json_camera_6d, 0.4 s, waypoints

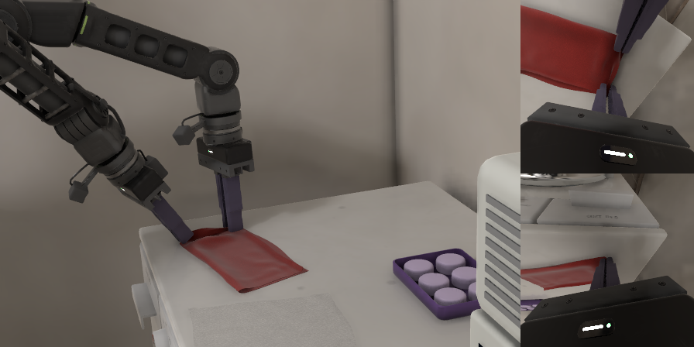R -128 97 1422, 54 69 48, -51 -19 84, 2. L -46 82 1461, 10 95 28, -50 -19 84, 7. Camera 1413, -7 -94 -33
{"right": {"position": [-0.128, 0.097, 1.422], "rotation": [-0.676, 0.695, -0.245, -0.506, -0.195, 0.840], "gripper": 0.002}, "left": {"position": [-0.046, 0.082, 1.461], "rotation": [-0.857, 0.228, -0.462, -0.505, -0.193, 0.841], "gripper": 0.007}}

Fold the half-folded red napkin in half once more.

{"right": {"position": [-0.121, 0.070, 1.396], "rotation": [-0.673, 0.698, -0.244, -0.504, -0.191, 0.842], "gripper": 0.004}, "left": {"position": [-0.040, 0.054, 1.436], "rotation": [-0.857, 0.234, -0.460, -0.504, -0.191, 0.842], "gripper": 0.007}}
